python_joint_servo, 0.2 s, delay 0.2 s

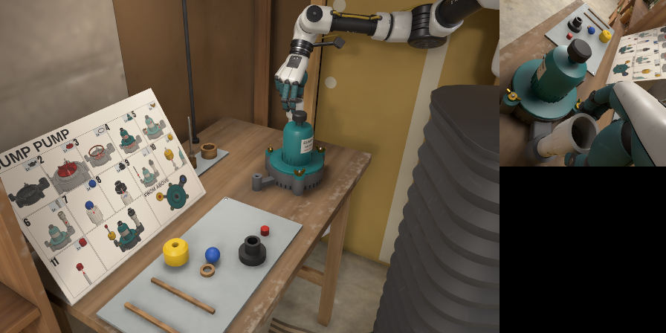R joints 4 58 94 91 -79 -64, 391 -425 964, 0 0 -100, 41 91 0, 39, tips 14 18 124, 24 72 126, 5 71 125, -10 43 56, -22 41 51. Torso joints 462. Base. Camera 441 643 1410, 6 -85 -52, -100 -7 0
arm.servo_j([0.066, 1.011, 1.633, 1.589, -1.375, -1.125])
arm.gripper.move(0.039)
arm.move_thumb(0.014, 0.018, 0.124)
arm.move_index(0.024, 0.072, 0.126)
arm.move_middle(0.005, 0.071, 0.125)
arm.move_ring(-0.010, 0.043, 0.056)
arm.move_little(-0.022, 0.041, 0.051)
torso.move(0.462)
base.move(0.000, 0.000, 0.000)

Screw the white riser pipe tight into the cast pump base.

arm.servo_j([-0.054, 1.096, 1.715, 1.601, -1.169, -0.942])
arm.gripper.move(0.024)
arm.move_thumb(0.018, 0.052, 0.114)
arm.move_index(0.022, 0.053, 0.121)
arm.move_middle(0.005, 0.055, 0.120)
arm.move_little(-0.021, 0.041, 0.051)
